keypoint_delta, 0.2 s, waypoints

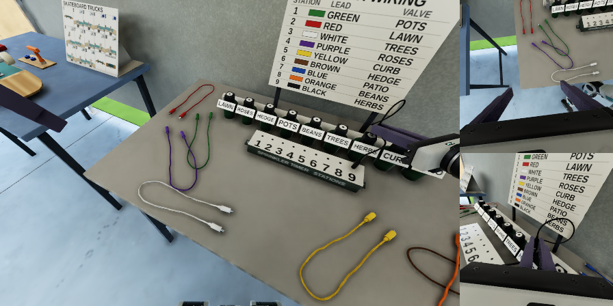R 426 362 395, -23 36 90, 97 -1 25, 12. L -367 217 281, 15 94 31, 90 0 -44, 128. Base. Head 0 50. Camera 494, 0 76 65, 100 0 0

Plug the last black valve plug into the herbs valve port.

R500503501511507499489508493 L499500501501498499501500499 B500500500 E501500
